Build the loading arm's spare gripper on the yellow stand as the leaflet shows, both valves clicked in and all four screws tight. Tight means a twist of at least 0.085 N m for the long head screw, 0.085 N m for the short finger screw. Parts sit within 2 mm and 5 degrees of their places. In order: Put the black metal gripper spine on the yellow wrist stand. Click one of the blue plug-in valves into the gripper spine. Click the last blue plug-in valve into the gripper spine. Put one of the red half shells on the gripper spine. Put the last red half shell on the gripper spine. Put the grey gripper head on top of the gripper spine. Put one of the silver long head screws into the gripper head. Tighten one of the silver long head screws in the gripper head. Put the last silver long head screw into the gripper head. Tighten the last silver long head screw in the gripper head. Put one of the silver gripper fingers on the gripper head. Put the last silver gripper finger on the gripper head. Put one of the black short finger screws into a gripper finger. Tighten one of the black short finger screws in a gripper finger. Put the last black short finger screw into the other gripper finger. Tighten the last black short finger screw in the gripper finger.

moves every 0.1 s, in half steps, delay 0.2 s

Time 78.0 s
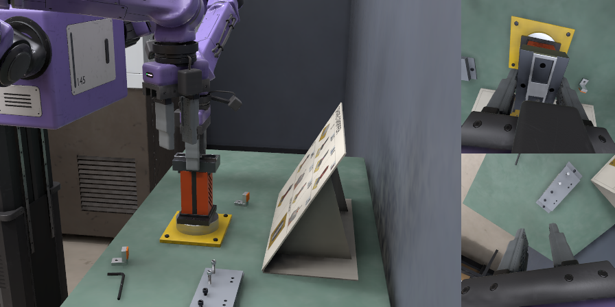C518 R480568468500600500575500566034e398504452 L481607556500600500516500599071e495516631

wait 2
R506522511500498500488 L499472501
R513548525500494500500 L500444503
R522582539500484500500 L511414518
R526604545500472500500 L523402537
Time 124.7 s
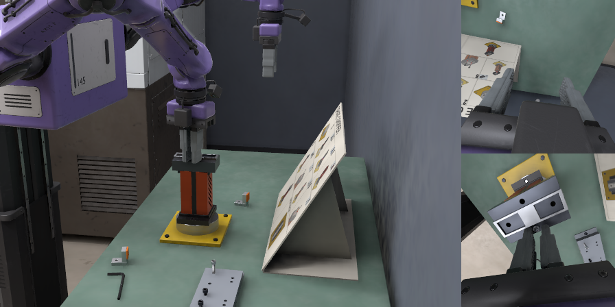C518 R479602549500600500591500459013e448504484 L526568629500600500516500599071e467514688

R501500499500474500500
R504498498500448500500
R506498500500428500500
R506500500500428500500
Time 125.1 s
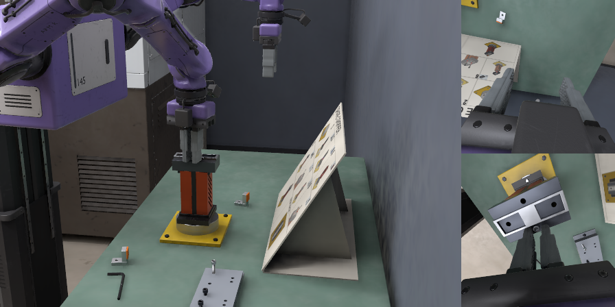C518 R479602549500600500594500466013e448504484 L526568629500600500516500599071e467514688

R504500498500448500500
R501500499500474500487
hold
hold
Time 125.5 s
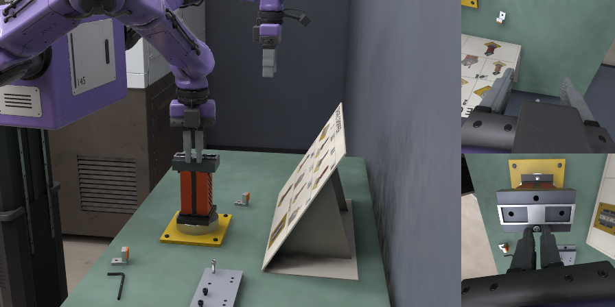C518 R480602548500600500600500504011e448504484 L526568629500600500516500599071e467514688

hold
R500500500500504500500
R497500500500518500500
R496500499500534500500
R494500500500546500500
R494500500500552500500e499494501
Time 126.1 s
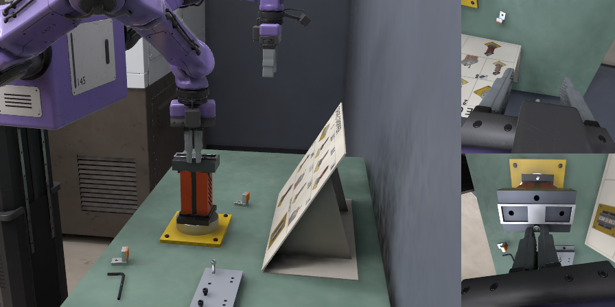C518 R480602548500600500600500502009e448504484 L526568629500600500516500599071e467514688

R494500500500552500500
R494500500500550500500
R496500502500536500500
R499500501501518501510
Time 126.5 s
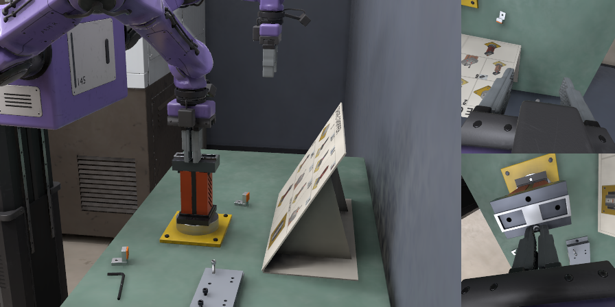C518 R480602548500600500596500474009e448504484 L526568629500600500516500599071e467514688

R499500501501506501504
hold
R500498500500500500500
hold
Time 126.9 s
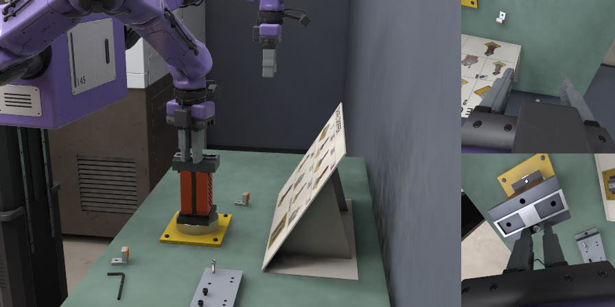C518 R479602549500600500591500459013e448504484 L526568629500600500516500599071e467514688

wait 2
R503500500500474500500
R504500498500448500500
R507500498500428500500
R507500498500428500500
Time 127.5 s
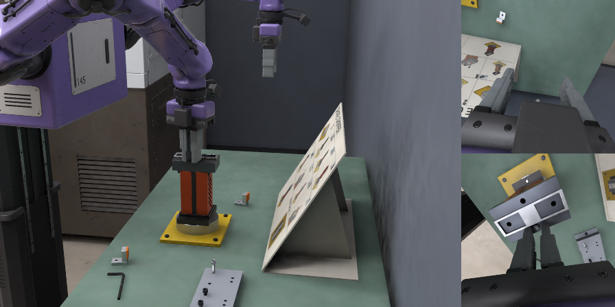C518 R479602549500600500592500462013e448504483 L526568629500600500516500599071e467514688

R504500498500448500500
R501500499500474500487
R500500500500492500500
hold
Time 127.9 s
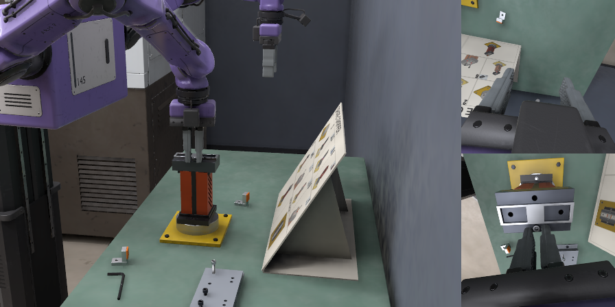C518 R480602548500600500600500501013e448504483 L526568629500600500516500599071e467514688

hold
R500500500500504500500
R497500500500518500500
R497500500500534500500
R494500500500548500500e497492506
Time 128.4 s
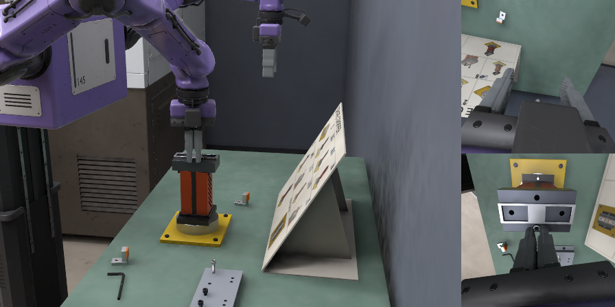C518 R480602548500600500600500504008e448505483 L526568629500600500516500599071e467514688

R494500500500552500500
R494500500500554500500
R496500502500550500500
R497500500500536500500
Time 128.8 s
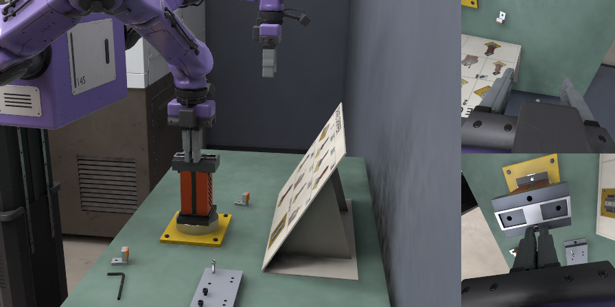C518 R480602548500600500597500478008e448504484 L526568629500600500516500599071e467514688

R497500500500518500510
R500500500500506500505
R500500500
hold
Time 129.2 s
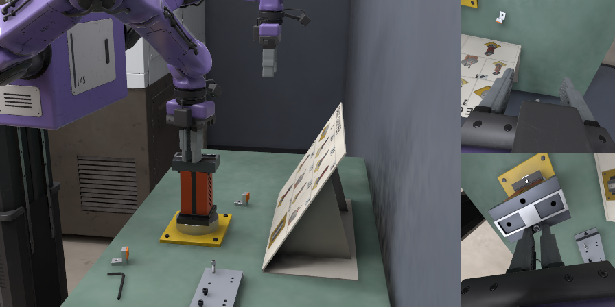C518 R479602549500600500591500459017e448503484 L526568629500600500516500599071e467514688

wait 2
R500476497
R502456489500498500500
R511454458500490500500
R520474424500480500500
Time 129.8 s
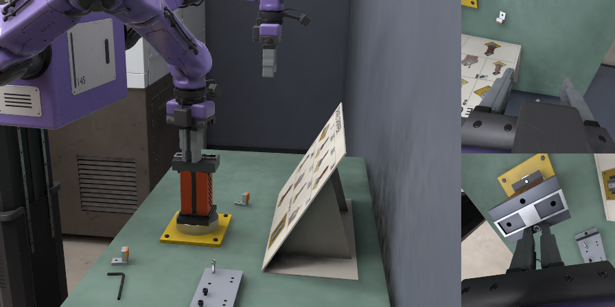C518 R479601549500600500591500459013e447503484 L526568629500600500516500599071e467514688

R528506398500468500500
R530532387499456501509
R530552387499448501500
R530560390499442501500
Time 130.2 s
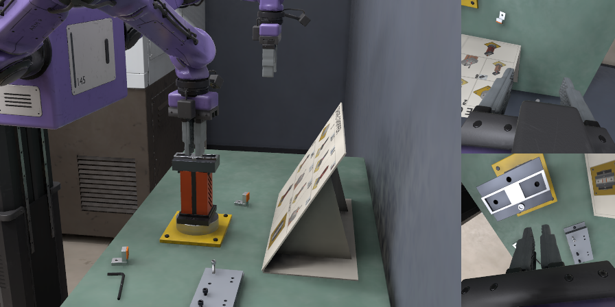C518 R482596538500600500595500468013e441501476 L526568629500600500516500599071e467514688

R529566397500440500500
R526572400499438499500
R525578404499444499500
R524584411499452499500
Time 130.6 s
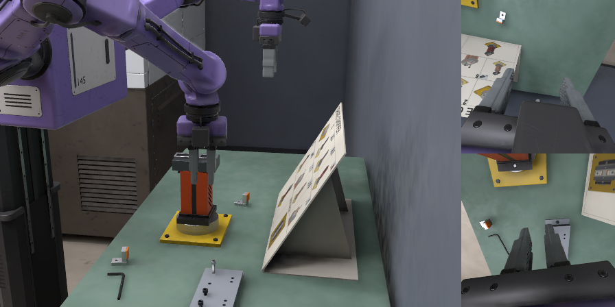C518 R487605519499600501600501501022e437508467 L526568629500600500516500599071e467514688

R519584428500466500500
R514580448500476500500
R508566470
R504552487
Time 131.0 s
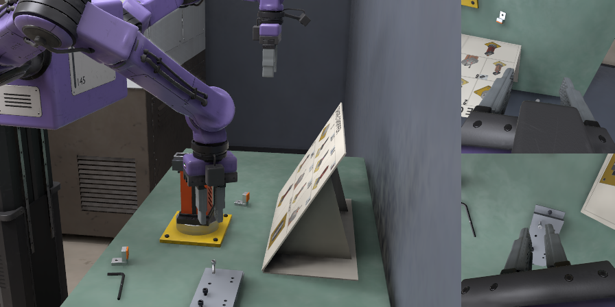C518 R492620503499600500595500531022e437516463 L526568629500600500516500599071e467514688

R501532496
hold
hold
hold
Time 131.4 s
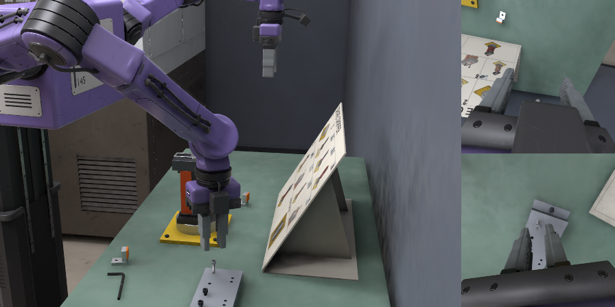C518 R493630499499600500593501536022e439522462 L526568629500600500516500599071e467514688

R500510497
R501520496500498497500
R501528496
R500530497
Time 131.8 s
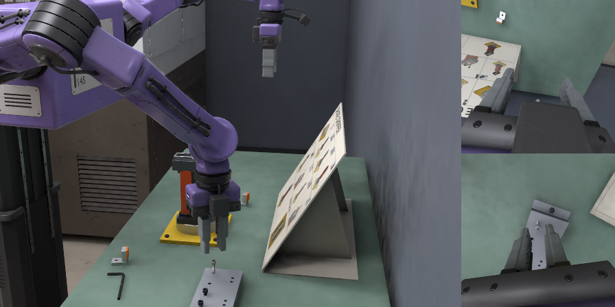C518 R493631499500600500593500536022e439522462 L526568629500600500516500599071e467514688

R500526500
R500522500
hold
hold
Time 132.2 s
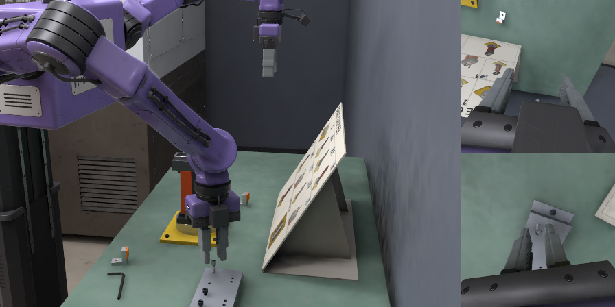C518 R493636499500600500593500537022e441525463 L526568629500600500516500599071e467514688

hold
hold
R499500501500500500478
hold
hold
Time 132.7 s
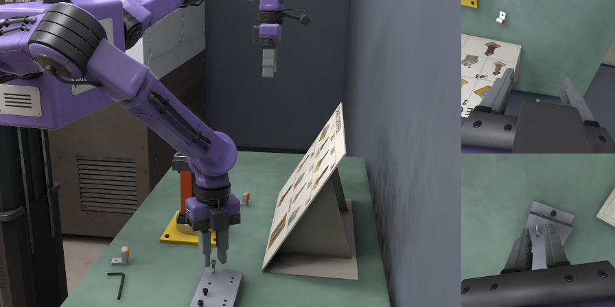C518 R493637499501600500593499537022e441526463 L526568629500600500516500599071e467514688

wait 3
R500476500
R499448501
R498416514500494500500
R493398531499488501500e479438502
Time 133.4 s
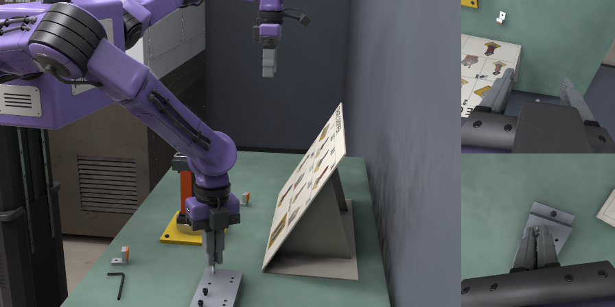C518 R493636499500600500593500537008e441525463 L526568629500600500516500599071e467514688

R490392553499476501500e485434513
R488396570499464501500e491436522
R484402583500452503500e497444527
R483408590501446501500
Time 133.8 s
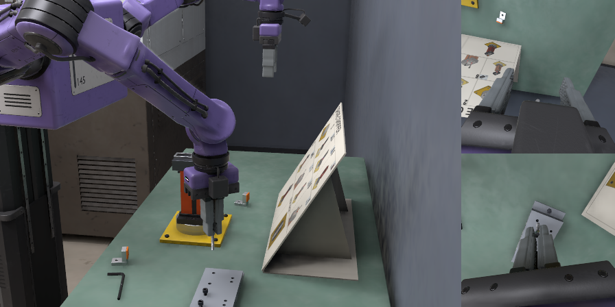C518 R492620503501600500590499543008e437516463 L526568629500600500516500599071e467514688

R482414594501438501500
R482418597500434500500
R482422603499432501500
R482424606499434501500
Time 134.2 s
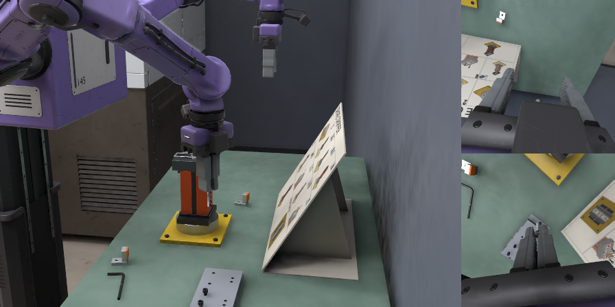C518 R489604518501600500573499568008e437506468 L526568629500600500516500599071e467514688

R480430609501438501500
R480434609501442501500
R479446613501450501500
R480460611500458500500
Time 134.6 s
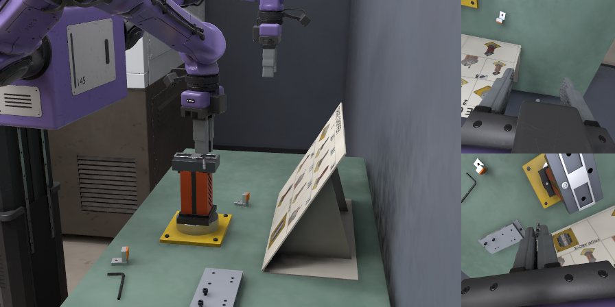C518 R487590536501600499540500591008e440500476 L526568629500600500516500599071e467514688

R484490598500470500500
R487520577501480501500e534506555
R492542547
R495546520
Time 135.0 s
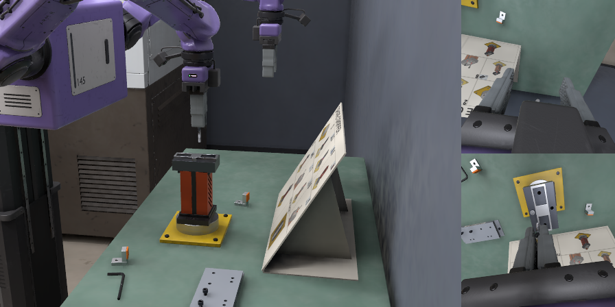C518 R483583555500600499514501599008e445497487 L526568629500600500516500599071e467514688

R500532503501500499500
R500516497
hold
hold
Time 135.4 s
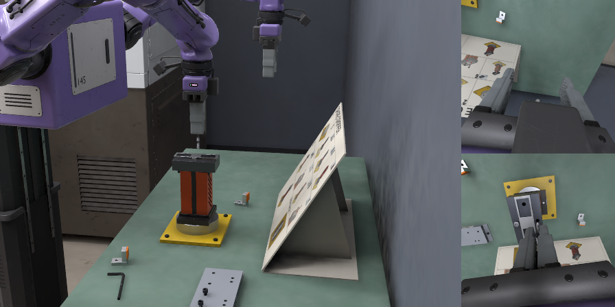C518 R482590561499600500510500599008e449500492 L526568629500600500516500599071e467514688

hold
R499506499
R497512500
R497516500
